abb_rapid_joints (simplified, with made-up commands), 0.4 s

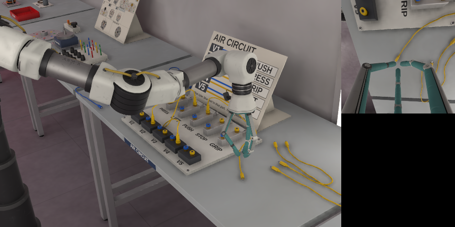R joints 53 49 -51 62 59 -93 46, 590 -569 81, -9 -11 -99, 77 -64 0, 14, tips 0 -13 199, 12 7 198, -12 6 198. Torso joints 519. Base. Camera -322 -1390 902, 54 69 -48, 76 -64 -7
MoveAbsJ [53.5,48.8,-51.2,62.3,59.3,-93.2,46.0], v10, fine, tool0;
g_MoveTo 14.1;
Set_thumb [0.0,-13.4,198.6];
Set_index [11.7,6.8,198.0];
Set_middle [-11.7,6.5,198.2];
Set_torso [518.9];
Set_base [0.0,0.0,0.0];

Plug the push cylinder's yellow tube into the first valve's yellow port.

MoveAbsJ [50.7,45.8,-51.9,55.8,57.9,-87.0,44.3], v150, fine, tool0;
g_MoveTo 0.0;
Set_thumb [0.0,-8.0,197.3];
Set_index [4.0,2.4,195.8];
Set_middle [-4.8,2.8,196.9];
